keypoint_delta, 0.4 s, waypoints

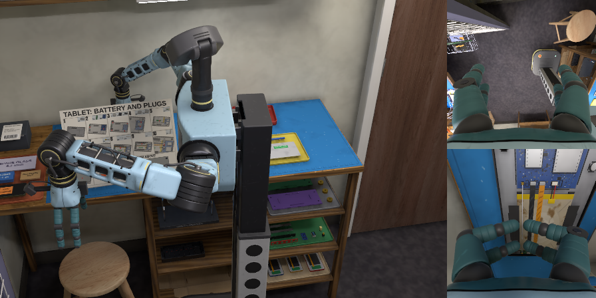R -413 1331 2026, 0 100 0, 19 0 -98, 4, tips 19 -10 109, 19 10 109, -19 10 109, -19 -10 109. L -357 939 988, 0 100 0, -8 0 100, 112, tips 19 66 131, 19 -66 131, -19 -66 131, -19 66 131. Base. Camera 2227, 0 59 81, 100 -1 0

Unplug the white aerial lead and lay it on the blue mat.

R543500523502501500499501499t500500500i500500500m500500500r500500500 L500500500500500500500500500 B508502526
